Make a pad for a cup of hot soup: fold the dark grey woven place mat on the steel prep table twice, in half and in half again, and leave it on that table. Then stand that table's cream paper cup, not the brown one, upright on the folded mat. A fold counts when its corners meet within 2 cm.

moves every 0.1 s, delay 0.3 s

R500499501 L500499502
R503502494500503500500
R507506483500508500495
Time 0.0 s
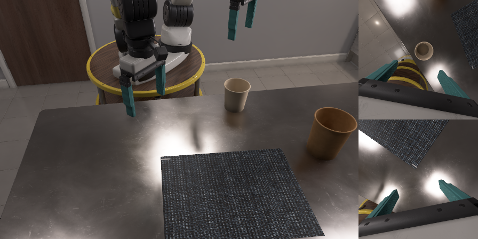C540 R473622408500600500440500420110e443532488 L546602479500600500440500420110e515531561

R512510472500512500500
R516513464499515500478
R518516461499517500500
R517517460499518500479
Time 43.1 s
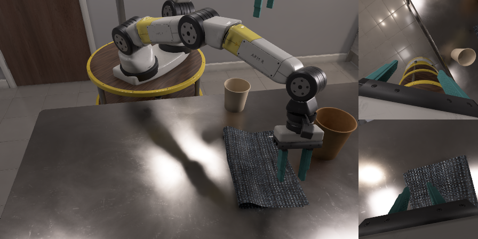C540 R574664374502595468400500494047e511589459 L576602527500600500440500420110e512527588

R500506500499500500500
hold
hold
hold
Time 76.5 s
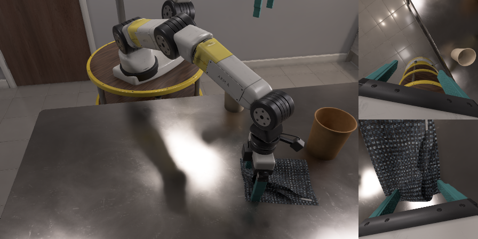C540 R548672378500600502496502400100e493590445 L576602527500600500440500420110e512527588

R498505498500500500490
R498505498500500500494
R499505498500500500504
R498506498
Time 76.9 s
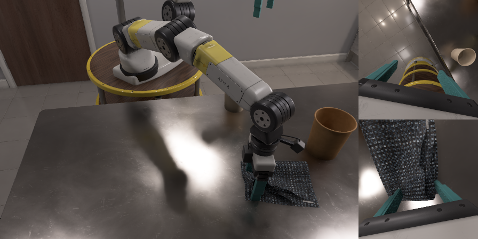C540 R548672377500600502496502400080e494592444 L576602527500600500440500420110e512527588

hold
hold
hold
hold
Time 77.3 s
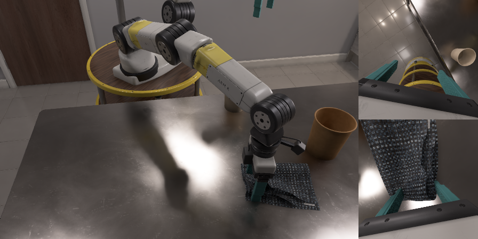C540 R548672376501600502496502400084e494593444 L576602527500600500440500420110e512527588

R499493501
R499486501
R499476502
R499469503499499500503
R502466505
R504469508498500501500
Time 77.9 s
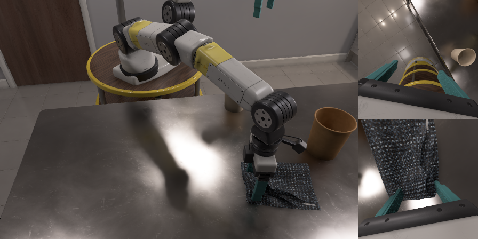C540 R548668376500600503496503400084e494592444 L576602527500600500440500420110e512527588

R506479513
R507489515
R505496510
hold
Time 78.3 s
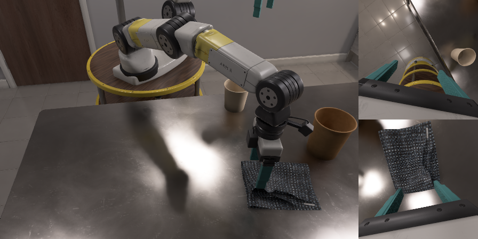C540 R550654379499600500497500400087e495585448 L576602527500600500440500420110e512527588

R499499502
hold
hold
hold
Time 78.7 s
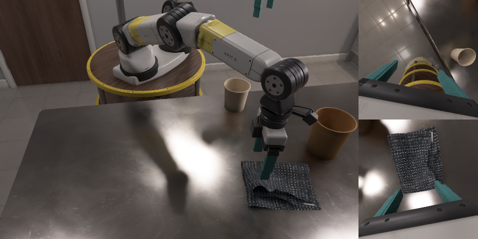C540 R551653381499600500497500400087e495584449 L576602527500600500440500420110e512527588

R497506502
R495514504500500500503
R494519503
R494521502
R495521501499500499500
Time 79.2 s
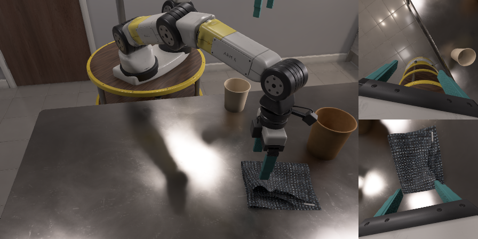C540 R551655381499600500497500400087e494582449 L576602527500600500440500420110e512527588

R496520500499500499504
R496517499
R497515499
R498512500
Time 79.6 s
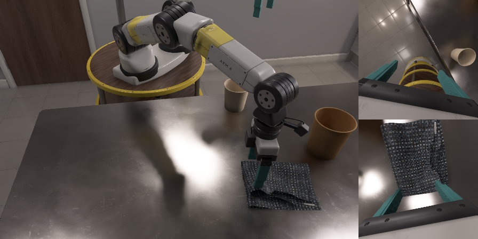C540 R549665382500600500497500400091e492582448 L576602527500600500440500420110e512527588

R498509501
hold
R499502501
R499495501499500499500
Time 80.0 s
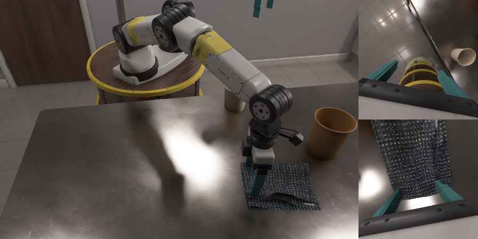C540 R548671381500600500497500400091e492584447 L576602527500600500440500420110e512527588

R501486500497500499492
R504477499496500498500
R508472498496499497490
R513473495496500497490
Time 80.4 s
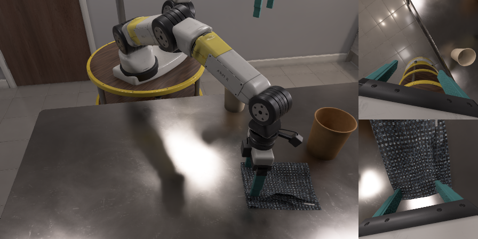C540 R548670381501600500496500400091e491582447 L576602527500600500440500420110e512527588

R517476494497500498479
R517483494497500498500
R515490496
R508495498499500499500
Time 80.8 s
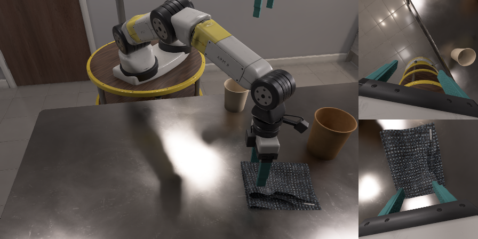C540 R553659379505600494497494400066e493580449 L576602527500600500440500420110e512527588

hold
hold
hold
R507502501499500497476
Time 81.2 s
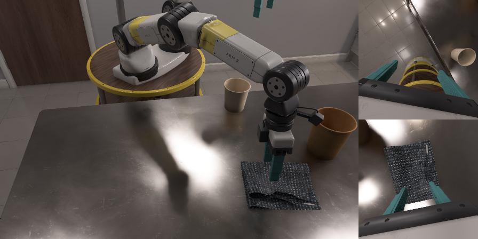C540 R558655377506599492497492400060e496584449 L576602527500600500440500420110e512527588

R514506500499500495460
R518511500500500493460
R519515500500500492460
R515518499499500492464
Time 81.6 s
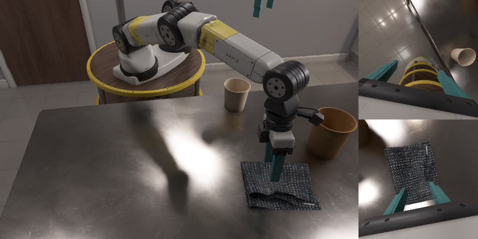C540 R560656377509599491497491400060e496584449 L576602527500600500440500420110e512527588

R510518499499500493500
R505517499
R502515500
R500512500500500499500
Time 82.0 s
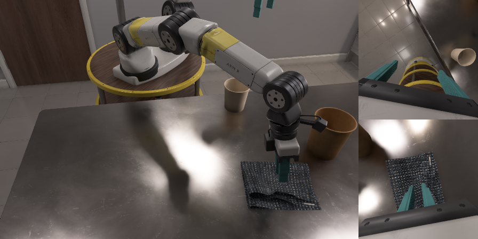C540 R568664376521597491496492400012e495586447 L576602527500600500440500420110e512527588

R499508500
R499504501
hold
hold
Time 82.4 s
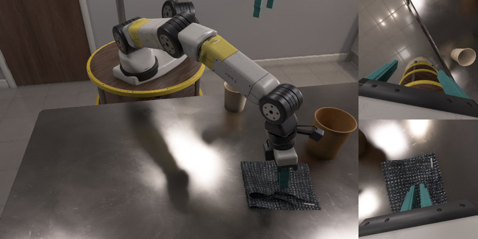C540 R569670375522597491495492400012e495589446 L576602527500600500440500420110e512527588

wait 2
R499500501
R500501501
R500502500500500500509
R500503499
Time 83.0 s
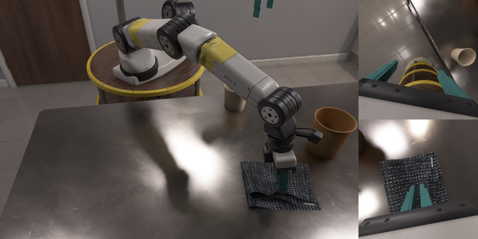C540 R569670375522597491495492400012e495589446 L576602527500600500440500420110e512527588

R500504498500500500518
R499503497
R498503496500500500526
R499503496
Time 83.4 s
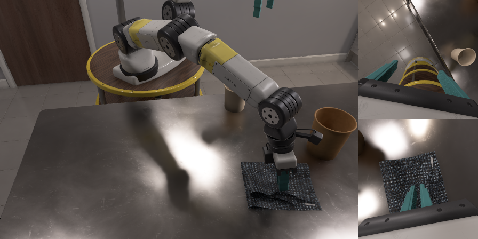C540 R569671375522597491495492400012e496591446 L576602527500600500440500420110e512527588

R499504497499500500508
R499503497
R498503498
R499504497
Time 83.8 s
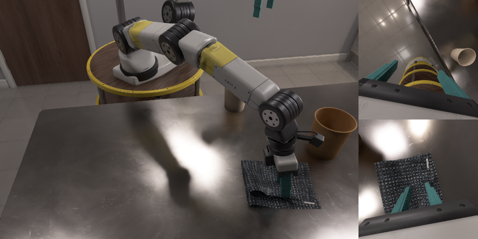C540 R569670372523597492495492400045e497594445 L576602527500600500440500420110e512527588

hold
hold
hold
R497493503500500501500
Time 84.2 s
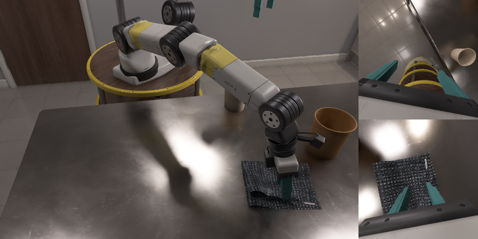C540 R569670371523597491495492400046e497596445 L576602527500600500440500420110e512527588

R493486506500499502504
R486480513502499505500
R477479521504500508520
R471482526505500509500
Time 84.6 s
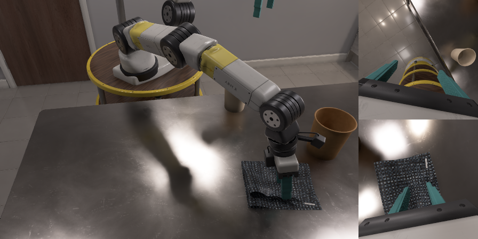C540 R568668372521597492496493400046e497594445 L576602527500600500440500420110e512527588

R467488528505500510530
R467496528506500510500
R470502526505499509500
R477508518504499506500
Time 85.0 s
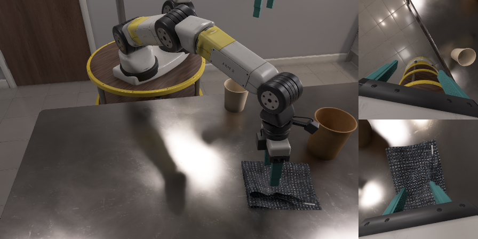C540 R556661382509600498497499400076e492581449 L576602527500600500440500420110e512527588

R486510512502500503500
R493507506
R498502503
hold
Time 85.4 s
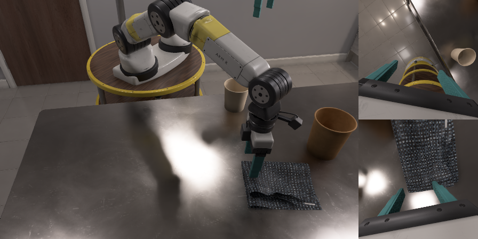C540 R547664389500600504497504400076e489574451 L576602527500600500440500420110e512527588

hold
R500502501501500500500
R500506501
R499510501501500499500
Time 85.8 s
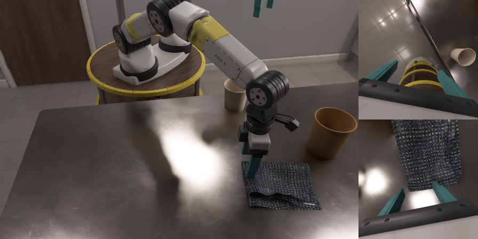C540 R546665390499600504497504400076e489574451 L576602527500600500440500420110e512527588

R499510501502500499500
R499509501
R500507501
hold
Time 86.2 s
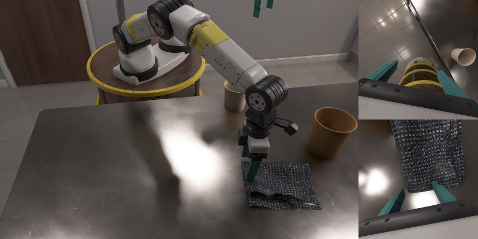C540 R546668390500600506497506400076e489577449 L576602527500600500440500420110e512527588

hold
hold
hold
hold
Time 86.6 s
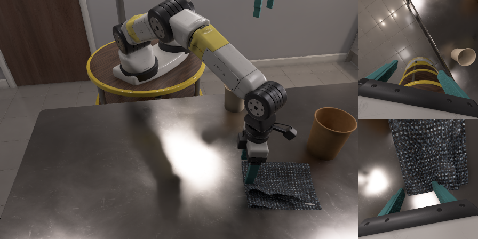C540 R546671390500600507497507400076e489578449 L576602527500600500440500420110e512527588

hold
R499500501
R499502501
R500502501501501500494
R499503501
R499503500500500500488
R499503498
R499503498501500500486
R499503498
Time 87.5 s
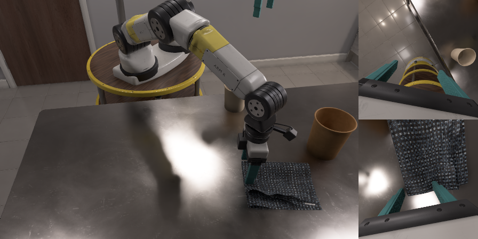C540 R546671390500600507496507400076e489578448 L576602527500600500440500420110e512527588

R499503499501500500490
R498503498501500500490
R498502499501500500504
R498503499
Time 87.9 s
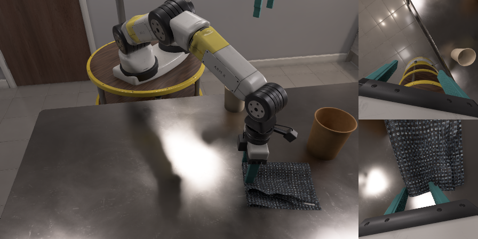C540 R546671388500600506496506400050e490580448 L576602527500600500440500420110e512527588

hold
hold
hold
hold
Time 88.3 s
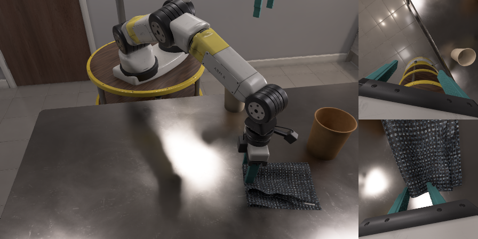C540 R546671387500600506496506400052e490581447 L576602527500600500440500420110e512527588

hold
R499503501501500500490
R499503500501500500490
R498503499
R498504499
R498504499
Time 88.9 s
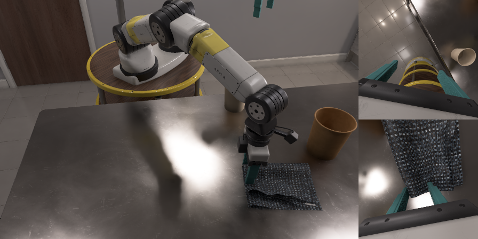C540 R546671387501600506496506400052e490581447 L576602527500600500440500420110e512527588

R498503500501500500497
hold
hold
hold
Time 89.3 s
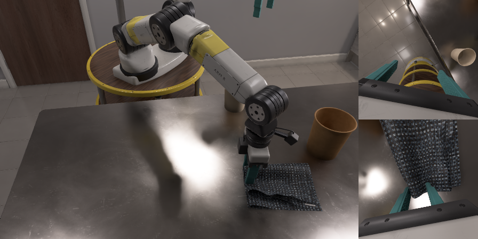C540 R546671386501600506496506400042e490582447 L576602527500600500440500420110e512527588

R498503501
hold
hold
R498503501500500501500
R498504501498500501500
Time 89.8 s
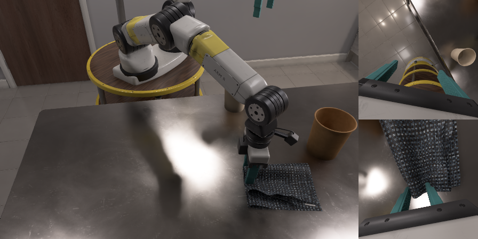C540 R546671385501600506496506400040e490582447 L576602527500600500440500420110e512527588

R498503500497499500500
R498503500496499500500
R498503500497500501509
R499503500
R498503498499500500516
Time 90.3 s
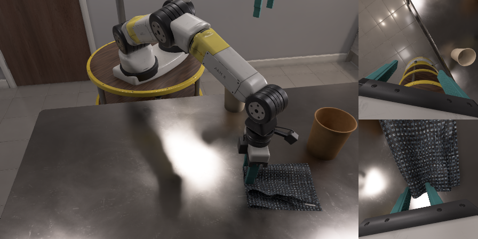C540 R546671385500600502497502400040e490579448 L576602527500600500440500420110e512527588

R498503497499500500500
R498503497500500501508
R498503497
R498503496500500500507
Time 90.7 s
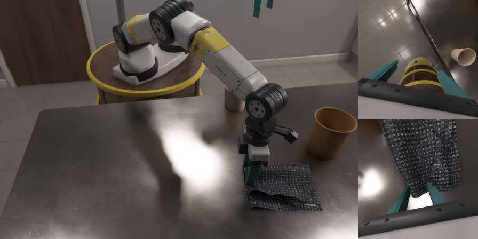C540 R546671384500600500497500400056e490579448 L576602527500600500440500420110e512527588

R498503497
R498503497
R498503498
R498503499
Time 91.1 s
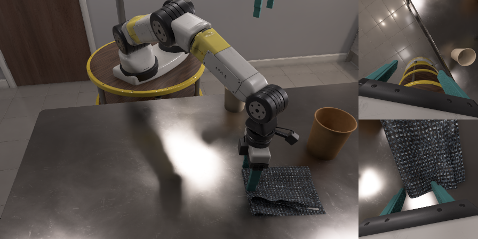C540 R546672382500600499497499400071e491581448 L576602527500600500440500420110e512527588

hold
hold
hold
R499495501
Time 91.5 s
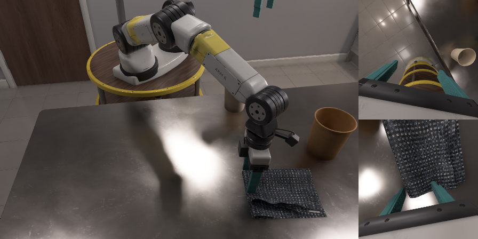C540 R546672381500600499497499400071e491582447 L576602527500600500440500420110e512527588

R498491501501499500488
R499486502
R499482503500498500460
R500482505500497500460
R501487506499498500471
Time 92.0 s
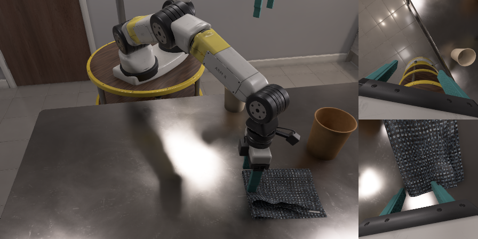C540 R546668381500600500498500400063e490581448 L576602527500600500440500420110e512527588

R501496505499499500500
R500503503
R499504502
hold
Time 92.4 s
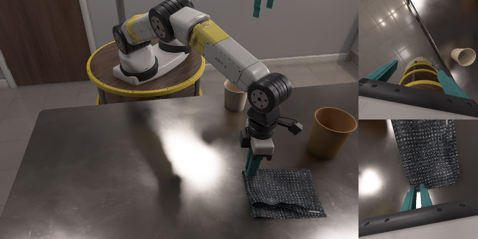C540 R547663383500600499501499400012e490577449 L576602527500600500440500420110e512527588

R499499501
hold
R499500501
R499502500500499500500
R499504498
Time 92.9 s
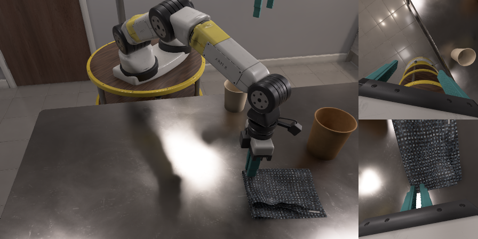C540 R547665383500600499501499400012e490578449 L576602527500600500440500420110e512527588

R500506497
R500507498499500500500
R500508498
R500508498
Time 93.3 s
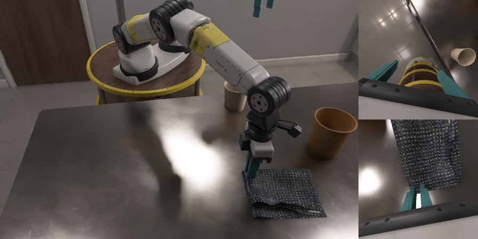C540 R547667382500600499502499400012e490580448 L576602527500600500440500420110e512527588

R499508499
R499506500
hold
hold
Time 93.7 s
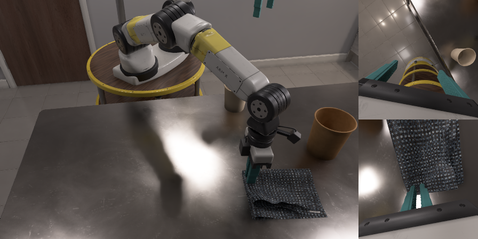C540 R547671381500600498502498400012e491582447 L576602527500600500440500420110e512527588

hold
R499501501499499500514
R499501500
R499500498500500500530
R500500496
